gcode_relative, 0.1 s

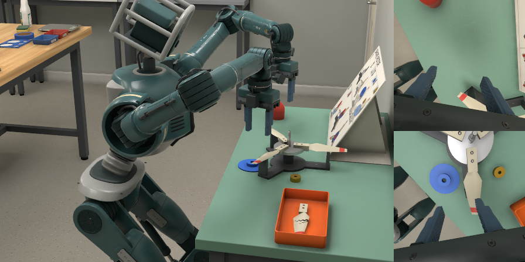R 378 -82 140, 1 0 -100, 92 -38 1, 54. L 401 232 139, 0 -2 -100, 87 -49 1, 76. Base. Camera 613 -1713 791, -23 90 -37, 97 24 -1

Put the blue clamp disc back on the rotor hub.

T1 G91 G1 X-6.8 Y11.1 Z-17.9 A-0.1 B0.2 C-1.4 S54.2
T2 G91 G1 X-3.0 Y23.5 Z-4.4
